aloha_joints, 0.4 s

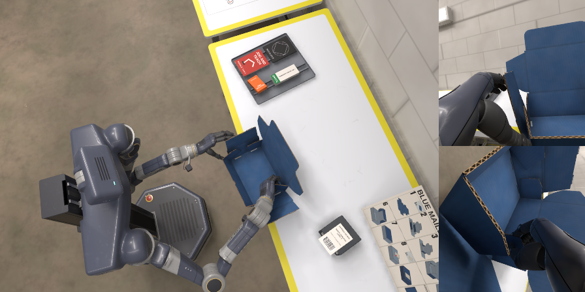R joints 35 64 -67 77 76 -56 -80, 640 -98 859, 66 0 -75, -7 100 -6, 0, tips 20 60 116, 22 72 124, 3 67 122, -13 81 122, -28 83 109. L joints 40 -23 -47 127 -19 -22 31, 481 135 903, 79 -26 -55, -61 -43 -67, 96, tips 15 12 123, 20 -112 121, 4 -106 125, -12 -107 122, -32 -101 105. Torso joints 466. Base. Camera 468 -375 2353, -1 34 -94, 96 -25 -10
[0.705, -0.407, -0.814, 2.219, -0.338, -0.384, 0.549, 1.00, 0.015, 0.012, 0.123, 0.020, -0.112, 0.121, 0.004, -0.106, 0.125, -0.012, -0.107, 0.122, -0.032, -0.101, 0.105, 0.613, 1.118, -1.166, 1.346, 1.321, -0.986, -1.404, 0.00, 0.020, 0.060, 0.116, 0.022, 0.072, 0.124, 0.003, 0.067, 0.122, -0.013, 0.081, 0.122, -0.028, 0.083, 0.109, 0.466, 0.000, 0.000, 0.000]

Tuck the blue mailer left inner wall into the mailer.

[0.708, -0.406, -0.818, 2.217, -0.339, -0.385, 0.550, 1.00, 0.017, 0.009, 0.124, 0.024, -0.099, 0.126, 0.004, -0.107, 0.125, -0.012, -0.107, 0.122, -0.033, -0.103, 0.103, 0.662, 1.073, -1.204, 1.404, 1.289, -0.909, -1.431, 0.00, 0.023, 0.081, 0.099, 0.021, 0.056, 0.121, 0.004, 0.060, 0.120, -0.013, 0.081, 0.122, -0.028, 0.083, 0.109, 0.466, 0.000, 0.000, 0.000]
